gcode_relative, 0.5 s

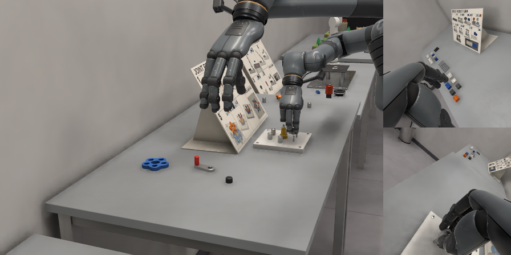R 365 35 882, -2 3 -100, -7 100 3, 7, tips 16 33 123, 24 56 124, 6 56 125, -14 43 56. L 349 699 1154, 0 0 -100, -15 -99 0, 96, tips 17 13 122, 29 -106 123, 6 -107 125, -18 -107 121. Camera 48 1517 1373, 39 -87 -31, -91 -40 -3

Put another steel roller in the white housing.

T1 G91 G1 X-0.5 Y-2.3 Z-10.8 A0.5 B0.4 C0.0 S0.0
